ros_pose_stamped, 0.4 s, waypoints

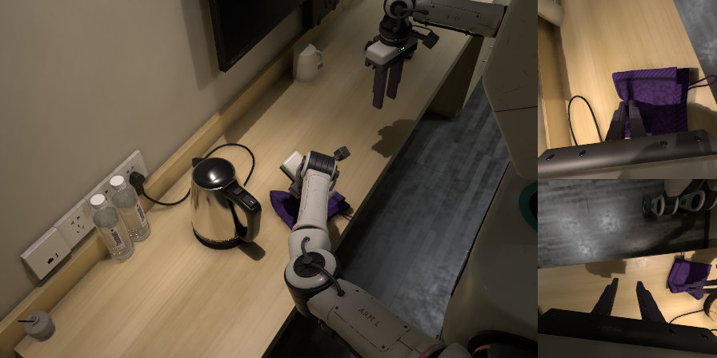R 461 -450 947, 0 0 -100, 26 97 0, 42. L 568 -205 782, 40 -34 -85, -88 12 -46, 9. Camera 151 481 1739, 39 -53 -75, -84 -54 -5
right_pose: {position: {x: 0.4608, y: -0.4496, z: 0.9474}, orientation: {x: 0.132, y: 0.991, z: 0.000, w: 0.000}}
right_gripper: {position: 0.0415}
left_pose: {position: {x: 0.5679, y: -0.2054, z: 0.7823}, orientation: {x: -0.605, y: 0.748, z: -0.267, w: 0.051}}
left_gripper: {position: 0.0089}

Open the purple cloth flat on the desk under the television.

left_pose: {position: {x: 0.5688, y: -0.2048, z: 0.7827}, orientation: {x: -0.605, y: 0.748, z: -0.269, w: 0.053}}
left_gripper: {position: 0.0299}
